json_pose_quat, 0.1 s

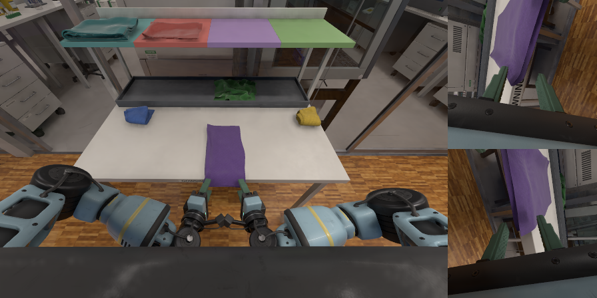R 422 -63 801, 92 20 -34, 35 0 94, 46. L 424 58 800, 92 -21 -34, -35 1 -94, 46. Base. Head 0 52. Camera 172 0 1343, 62 0 -78, 0 -100 0
{"right": {"position": [0.422, -0.063, 0.801], "rotation": [0.343, 0.538, 0.617, 0.461], "gripper": 0.046}, "left": {"position": [0.424, 0.058, 0.800], "rotation": [0.340, -0.532, 0.622, -0.462], "gripper": 0.046}, "base": [0.000, 0.000, 0.000], "head": [-0.001, 0.899]}

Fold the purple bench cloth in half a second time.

{"right": {"position": [0.438, -0.063, 0.800], "rotation": [0.342, 0.536, 0.619, 0.461], "gripper": 0.050}, "left": {"position": [0.438, 0.057, 0.799], "rotation": [0.339, -0.531, 0.624, -0.463], "gripper": 0.050}, "head": [-0.001, 0.898]}
